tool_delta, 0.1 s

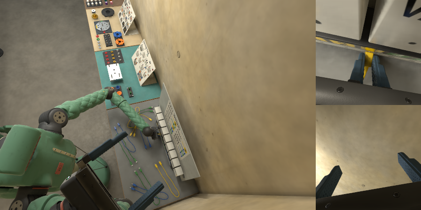R -2 342 50, 76 0 65, 60 36 -71, 110. L 158 1567 487, 49 85 16, 30 0 -95, 15. Base. Camera 2463, 9 89 45, 100 -10 0

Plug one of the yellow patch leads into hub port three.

L499500501500500500516 B500500500
